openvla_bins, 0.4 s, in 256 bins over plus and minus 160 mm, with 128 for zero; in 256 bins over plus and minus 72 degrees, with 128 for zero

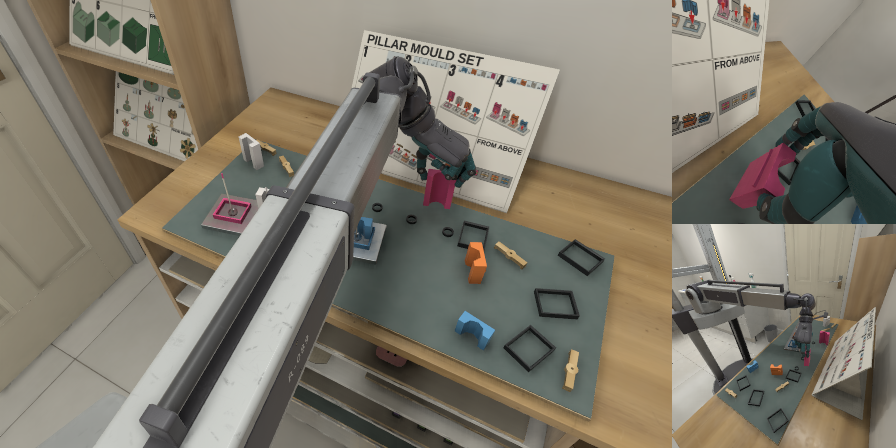R 211 -94 876, 4 68 74, 97 15 -19, 51, tips 16 13 122, 24 79 123, 7 78 123, -8 29 66, -16 31 57. Base. Camera 710, -3 -67 -74

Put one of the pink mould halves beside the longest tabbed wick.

128 126 127 128 128 128 99 128 128 128 128 128 128 128 128 128 128 128 127 128 128 127 128 128 128
